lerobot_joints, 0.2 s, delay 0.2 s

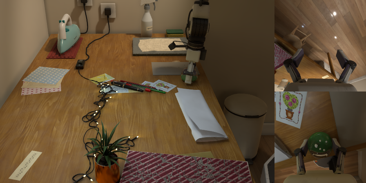R joints 119 56 104 -94 -24 -78, 412 -540 770, 4 -7 -100, -88 -47 0, 69. L joints 122 0 68 0 -53 0, 680 247 989, 0 0 -100, 0 100 0, 96. Torso joints 685. Camera 1439 154 1366, -63 -61 -48, -70 72 0
{"right_j1.pos": 119.1, "right_j2.pos": 55.7, "right_j3.pos": 103.8, "right_j4.pos": -93.7, "right_j5.pos": -24.3, "right_j6.pos": -78.1, "right_grip.pos": 72, "left_j1.pos": 121.9, "left_j2.pos": 0.0, "left_j3.pos": 68.2, "left_j4.pos": -0.1, "left_j5.pos": -53.4, "left_j6.pos": 0.1, "left_grip.pos": 100, "t1.pos": 685.1}

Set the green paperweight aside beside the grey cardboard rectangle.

{"right_j1.pos": 119.0, "right_j2.pos": 55.6, "right_j3.pos": 103.6, "right_j4.pos": -93.3, "right_j5.pos": -24.2, "right_j6.pos": -78.4, "right_grip.pos": 96, "left_j1.pos": 121.9, "left_j2.pos": 0.1, "left_j3.pos": 68.2, "left_j4.pos": -0.1, "left_j5.pos": -53.4, "left_j6.pos": 0.1, "left_grip.pos": 100, "t1.pos": 685.2}
